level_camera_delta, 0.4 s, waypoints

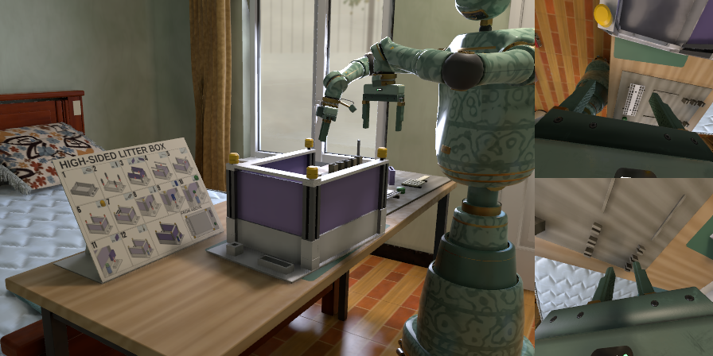R 210 284 1836, -21 98 -4, 4 -3 -100, 33. L 340 186 1443, 0 100 -1, -76 1 65, 95. Base. Camera 1265, 0 23 97, 100 0 0

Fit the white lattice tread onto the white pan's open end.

R545538510497547486500 L523565608501500501500
